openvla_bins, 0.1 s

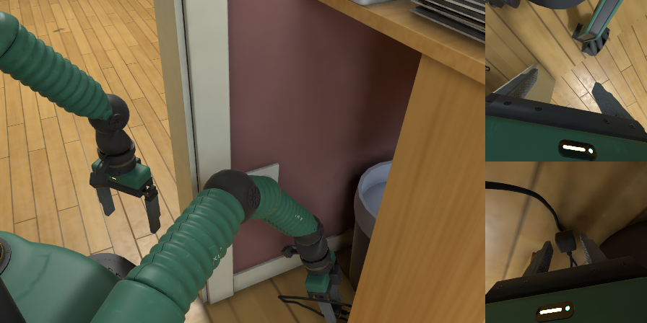R 227 365 1060, 33 82 47, 37 -57 74, 56. L -240 121 915, 0 79 62, -91 -26 33, 110. Base. Camera 981, 0 -79 -61

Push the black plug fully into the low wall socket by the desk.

128 128 128 128 128 128 130 128 128 128 128 128 128 255 128 128 128
